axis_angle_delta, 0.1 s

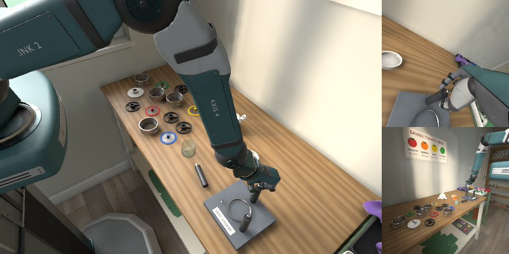R 588 -226 102, 0 0 -100, 91 -42 0, 9, tips 5 29 124, 25 63 126, 7 45 70. Camera 259 -436 718, 30 62 -72, 90 -43 0

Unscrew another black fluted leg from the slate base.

position: 0.0 0.0 0.0; gripper: 1.5; thumb: 0.8 -0.4 0.0; index: -0.7 0.4 0.0; middle: 0.0 0.0 -0.1
